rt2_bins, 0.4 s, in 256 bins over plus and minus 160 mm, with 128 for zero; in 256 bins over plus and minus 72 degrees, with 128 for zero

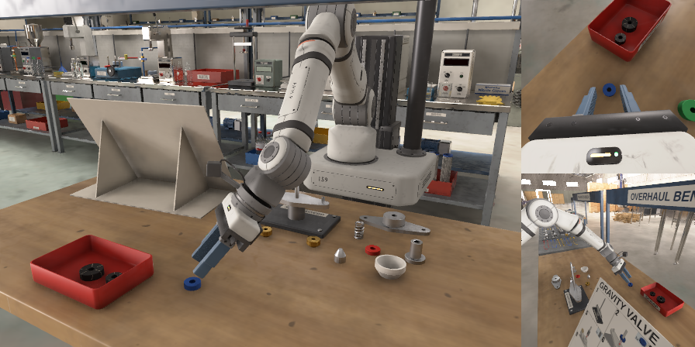R 779 -7 48, 44 -49 -75, -74 -68 0, 43. Base. Camera 1275 421 420, -81 -50 -31, -52 85 -1

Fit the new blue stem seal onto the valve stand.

0 127 128 124 127 126 126 156 128 128 128
